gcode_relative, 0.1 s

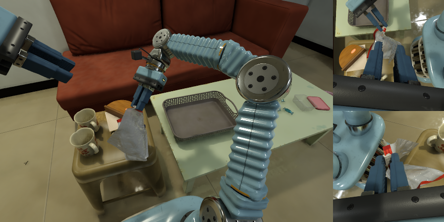R 431 -84 710, -46 64 -62, 84 54 -6, 13. L 397 56 889, 3 -67 -74, -94 24 -25, 22. Camera 48 -31 1061, 65 -26 -71, -37 -93 0

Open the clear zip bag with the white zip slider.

T1 G91 G1 X-0.8 Y2.1 Z12.3 A1.2 B2.7 C-2.9 S0.5
T2 G91 G1 X3.8 Y-8.6 Z-1.2 A1.7 B-0.4 C-1.6 S22.2
